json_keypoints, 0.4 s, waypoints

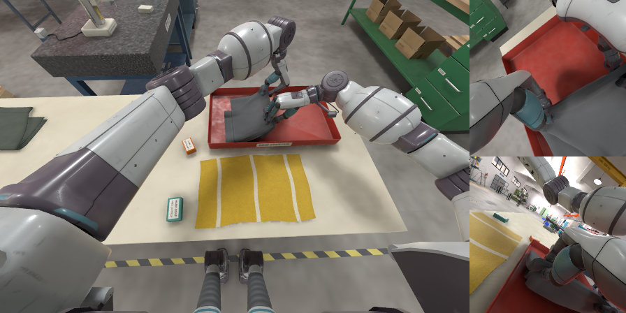R 629 -148 108, -2 47 -88, -4 88 47, 3, tips 22 40 153, 29 63 155, 12 64 156. L 808 -159 95, -2 47 -88, -4 88 47, 2, tips 23 -38 154, 30 -60 154, 9 -61 155. Base. Head 0 62. Camera 177 0 631, 47 0 -88, 0 -100 0
{"right": {"points": [631.6, -204.3, 214.4, 629.2, -158.3, 103.0, 628.3, -138.0, 113.8], "thumb": [21.9, 40.1, 153.3], "index": [29.4, 63.2, 154.9], "middle": [11.5, 63.6, 155.9]}, "left": {"points": [810.0, -215.5, 200.7, 807.7, -149.5, 99.9, 808.5, -169.0, 89.6], "thumb": [22.8, -38.5, 153.6], "index": [29.9, -60.5, 154.2], "middle": [8.7, -61.4, 154.8]}, "base": [0.0, 0.0, 0.000], "head": [0.001, 1.084]}

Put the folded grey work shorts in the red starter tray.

{"right": {"points": [632.2, -228.0, 186.5, 629.7, -180.3, 75.9, 628.9, -162.7, 85.3], "thumb": [26.4, 80.5, 135.9], "index": [28.5, 38.2, 141.6], "middle": [7.5, 48.2, 147.8]}, "left": {"points": [809.5, -242.3, 171.1, 807.6, -173.8, 72.1, 808.3, -191.2, 62.1], "thumb": [26.3, -79.4, 136.6], "index": [27.9, -35.1, 141.7], "middle": [7.3, -49.7, 147.1]}, "base": [0.0, -0.1, 0.000], "head": [-0.001, 1.082]}
